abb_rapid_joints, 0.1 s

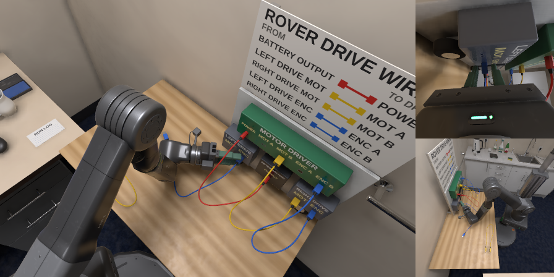R joints 60 66 96 -115 82 74, 205 -601 110, -56 -83 0, 0 0 100, 30. Torso joints 452. Camera -67 -296 843, 45 -30 -84, -47 -88 6
MoveAbsJ [60.3,66.2,95.8,-115.3,82.1,73.8], vmax, fine, tool0;
g_MoveTo 29.8;
Set_torso [451.8];

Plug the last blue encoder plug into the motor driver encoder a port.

MoveAbsJ [59.8,66.1,96.1,-114.8,82.3,73.9], vmax, fine, tool0;
